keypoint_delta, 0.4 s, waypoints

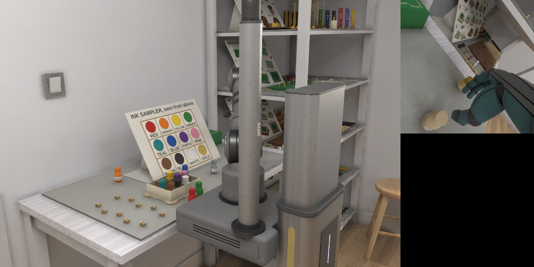R 207 460 1669, 0 100 -1, 53 1 85, 34, tips 13 16 104, 18 63 105, 3 63 105. Base. Camera 559, -1 25 97, 100 2 0

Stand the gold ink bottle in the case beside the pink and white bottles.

R553508570502500496494499511t500500500i500500500m500500500 B500500500
